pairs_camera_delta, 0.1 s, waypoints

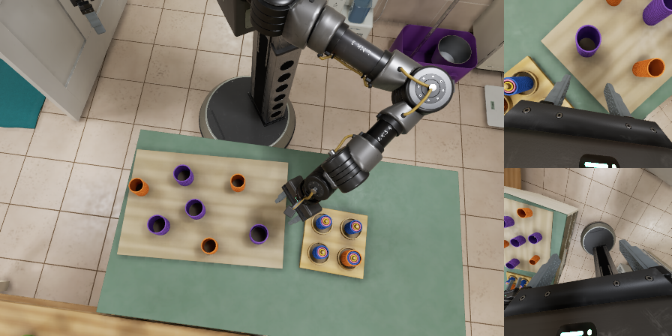R -383 -380 802, -3 28 96, -41 -88 25, 110. L 100 125 987, -36 45 82, -50 -83 23, 63. Camera 1101, 3 -28 -96

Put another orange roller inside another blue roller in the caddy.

R: position x=-1 y=+0 z=+0 rotation rx=+0.0 ry=+0.1 rz=+0.1 | L: position x=-51 y=-34 z=+9 rotation rx=-0.3 ry=+5.0 rz=+16.6
